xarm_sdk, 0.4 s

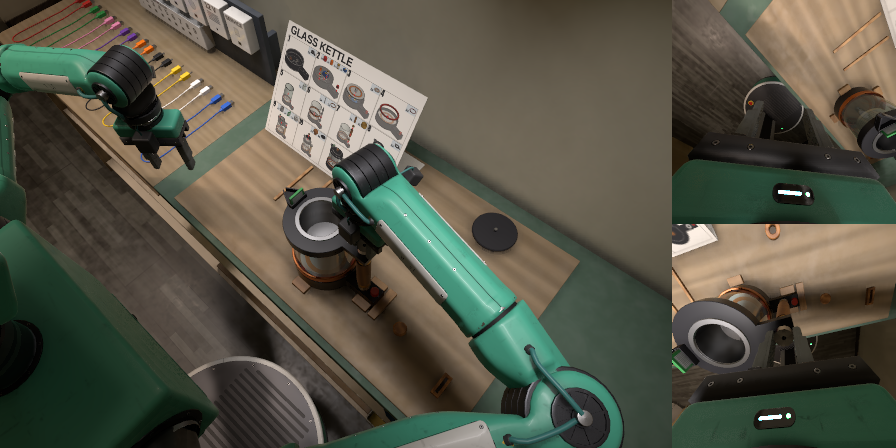R 499 -121 224, -1 0 -100, -12 -99 0, 26. L 386 271 272, 0 -1 -100, 59 -81 1, 59. Base. Camera 217 -350 916, 35 37 -86, 66 -75 -6
right.set_servo_cartesian([499.1, -121.0, 224.2, -180.0, 0.4, -7.0])
right.set_gripper_position(205)
left.set_servo_cartesian([385.7, 270.5, 272.5, 179.5, 0.3, 36.1])
left.set_gripper_position(458)
base.move(0.0, 0.0, 0.0)

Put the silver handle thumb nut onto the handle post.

right.set_servo_cartesian([498.9, -121.3, 220.4, -180.0, 0.3, -7.0])
right.set_gripper_position(159)
base.move(-0.1, 0.1, 0.0)
